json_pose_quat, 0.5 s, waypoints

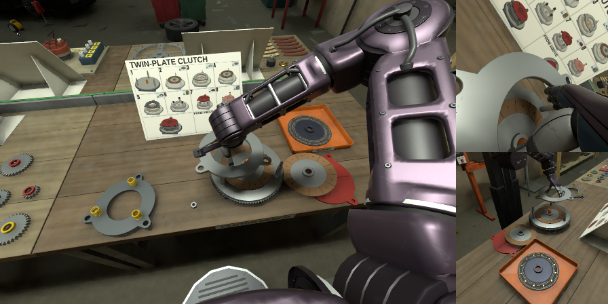R 438 -103 998, -18 -21 -96, 98 1 -19, 81, tips 22 -2 105, 15 115 88, -1 117 97, -15 109 95, -32 103 71. Base. Head -13 52. Camera 126 -20 1434, 60 -14 -79, -23 -97 0
{"arm": {"position": [0.438, -0.103, 0.998], "rotation": [0.007, 0.688, 0.712, -0.140], "gripper": 0.081, "thumb": [0.022, -0.002, 0.105], "index": [0.015, 0.115, 0.088], "middle": [-0.001, 0.117, 0.097], "ring": [-0.015, 0.109, 0.095], "little": [-0.032, 0.103, 0.071]}, "base": [0.000, 0.000, 0.000], "head": [-0.231, 0.907]}

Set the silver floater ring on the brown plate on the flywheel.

{"arm": {"position": [0.442, -0.146, 1.000], "rotation": [0.010, 0.692, 0.709, -0.138], "thumb": [0.024, -0.031, 0.091], "index": [0.017, 0.121, 0.081], "middle": [-0.004, 0.125, 0.090], "ring": [-0.019, 0.115, 0.089]}}
